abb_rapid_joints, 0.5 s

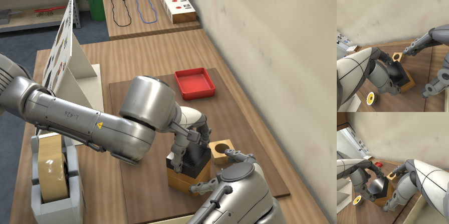R joints 24 10 -28 71 80 -46 1, 593 54 99, -34 80 -50, 92 39 0, 101, tips 9 -7 133, 25 110 136, 6 110 135, -11 110 131. L joints 18 12 -48 90 -16 -91 87, 570 117 97, 0 0 -100, -81 -59 0, 70, tips 11 -6 134, 25 -92 135, 6 -92 135, -11 -44 71. Torso joints 941. Base. Camera 341 -431 668, 25 75 -61, 93 -35 -5
T_ROB_R: MoveAbsJ [23.7,9.9,-27.7,71.0,79.6,-46.1,0.6], vmax, fine, tool0;
T_ROB_R: g_MoveTo 100.9;
T_ROB_R: Set_thumb [9.2,-7.4,133.4];
T_ROB_R: Set_index [24.7,109.8,135.7];
T_ROB_R: Set_middle [6.4,109.6,135.3];
T_ROB_R: Set_ring [-11.3,109.9,131.3];
T_ROB_L: MoveAbsJ [18.4,11.9,-47.9,90.2,-15.7,-91.1,87.1], vmax, fine, tool0;
T_ROB_L: g_MoveTo 69.8;
T_ROB_L: Set_thumb [11.3,-6.1,133.7];
T_ROB_L: Set_index [25.5,-92.4,135.3];
T_ROB_L: Set_middle [6.5,-91.9,135.5];
T_ROB_L: Set_ring [-10.5,-43.8,71.3];
Set_torso [941.4];
Set_base [0.0,0.0,0.0];

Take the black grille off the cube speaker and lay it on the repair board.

T_ROB_R: MoveAbsJ [24.2,3.6,-28.4,61.2,81.3,-41.9,-8.3], vmax, fine, tool0;
T_ROB_R: Set_thumb [9.4,-7.4,133.4];
T_ROB_R: Set_index [24.8,109.8,135.8];
T_ROB_R: Set_middle [6.5,109.7,135.3];
T_ROB_R: Set_ring [-11.3,109.7,131.3];
T_ROB_L: MoveAbsJ [17.5,16.0,-49.1,94.0,-12.6,-83.8,77.6], vmax, fine, tool0;
T_ROB_L: g_MoveTo 51.1;
T_ROB_L: Set_thumb [15.9,-54.5,123.6];
T_ROB_L: Set_index [23.4,-68.2,132.3];
T_ROB_L: Set_middle [5.7,-67.5,130.2];
T_ROB_L: Set_ring [-10.5,-43.8,65.8];
